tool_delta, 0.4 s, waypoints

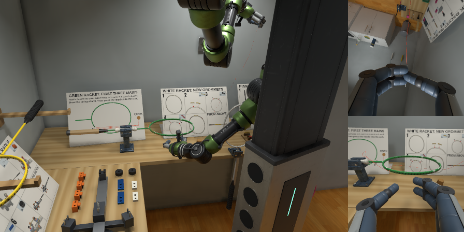R 19 651 1122, -19 24 95, 97 -10 22, 29, tips 0 -24 145, 12 22 146, -12 22 146. L 446 125 1397, 83 54 12, -23 14 96, 0, tips 0 5 128, 12 -5 130, -12 -4 130. Base. Camera 1561, 1 42 91, 100 -3 0

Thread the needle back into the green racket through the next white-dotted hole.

R500500500500500500499t500500500i500500500m500500500 L500500500t500498499i500502499m500502499 B500500500
